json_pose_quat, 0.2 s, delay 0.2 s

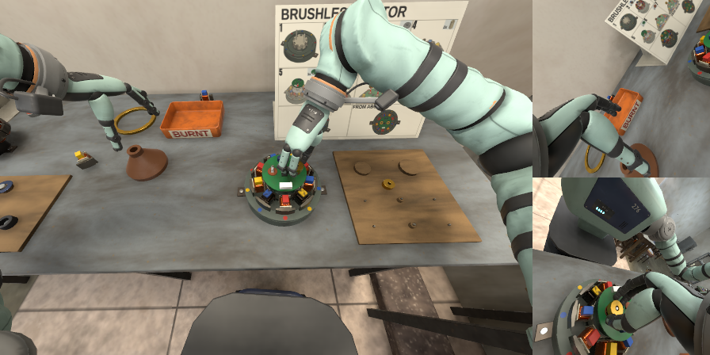R 429 -38 948, 0 0 -100, -73 68 0, 23, tips 12 21 105, 20 56 106, 5 56 105. L 463 268 1003, 0 0 -100, -97 26 0, 81, tips 13 10 103, 18 -89 104, 3 -90 105. Base. Head 3 41. Camera 216 7 1230, 54 4 -84, 6 -100 -1
{"right": {"position": [0.429, -0.038, 0.948], "rotation": [0.001, 0.400, -0.917, 0.002], "gripper": 0.023, "thumb": [0.012, 0.021, 0.105], "index": [0.020, 0.056, 0.106], "middle": [0.005, 0.056, 0.105]}, "left": {"position": [0.463, 0.268, 1.003], "rotation": [0.002, 0.610, -0.793, 0.000], "gripper": 0.081, "thumb": [0.013, 0.010, 0.103], "index": [0.018, -0.089, 0.104], "middle": [0.003, -0.090, 0.105]}, "base": [0.000, 0.000, 0.000], "head": [0.059, 0.721]}

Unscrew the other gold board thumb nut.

{"right": {"position": [0.429, -0.039, 0.947], "rotation": [0.004, 0.009, -1.000, 0.002], "gripper": 0.031, "thumb": [0.013, 0.017, 0.105], "index": [0.020, 0.060, 0.106], "middle": [0.005, 0.060, 0.105]}, "left": {"position": [0.463, 0.267, 1.004], "rotation": [0.002, 0.610, -0.792, -0.001]}, "head": [0.059, 0.722]}
